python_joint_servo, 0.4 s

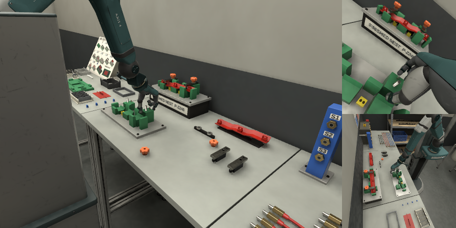R joints 78 39 121 -16 14, 192 -498 58, 15 3 -99, 2 -100 -3, 34, tips 15 13 124, 15 80 125, 6 44 74. Torso joints 736. Base. Camera -564 -24 445, 71 -57 -42, -62 -79 3
arm.servo_j([1.356, 0.687, 2.106, -0.282, 0.251])
arm.gripper.move(0.034)
arm.move_thumb(0.015, 0.013, 0.124)
arm.move_index(0.015, 0.080, 0.125)
arm.move_middle(0.006, 0.044, 0.074)
torso.move(0.736)
base.move(0.000, 0.000, 0.000)

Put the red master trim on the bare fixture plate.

arm.servo_j([1.356, 0.589, 2.127, -0.205, 0.250])
arm.move_index(0.015, 0.081, 0.125)
base.move(0.000, 0.000, 0.001)
